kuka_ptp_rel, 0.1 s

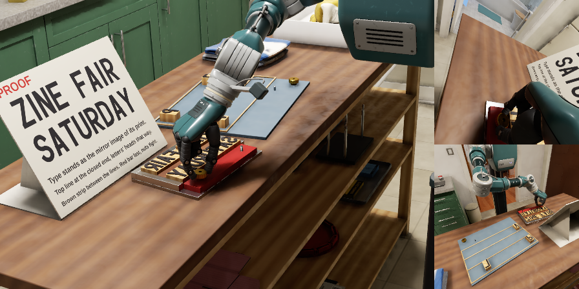R joints 68 16 -103 113 34 -55 53, 366 168 41, 0 1 -100, 51 86 0, 10, tips 15 29 124, 17 63 126, 7 45 63, -10 43 56, -22 42 51. Torso joints 779. Base. Camera -291 1236 664, 45 -79 -41, -88 -48 -5

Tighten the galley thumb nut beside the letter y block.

PTP_REL {A1 -0.65, A2 -0.19, A3 0.31, A4 0.26, A5 -1.24, A6 -1.54, A7 1.65}
GRIP(0.0)
